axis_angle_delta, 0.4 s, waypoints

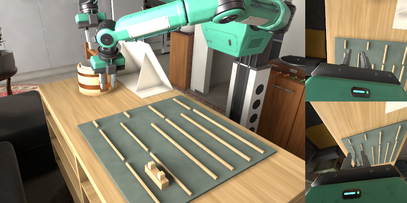R 767 -15 296, 0 30 -95, -100 1 0, 30. L 769 114 178, 0 -29 -96, -100 1 0, 30. Base. Camera 1007 950 541, -41 -79 -45, -89 46 0

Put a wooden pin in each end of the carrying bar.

right position: 0.1 1.0 -0.1; rotation: -0.93 -0.30 0.21 0.4
left position: 0.1 0.9 -0.3; rotation: -0.94 0.33 0.12 0.5
base: 0.3 12.5 1.9
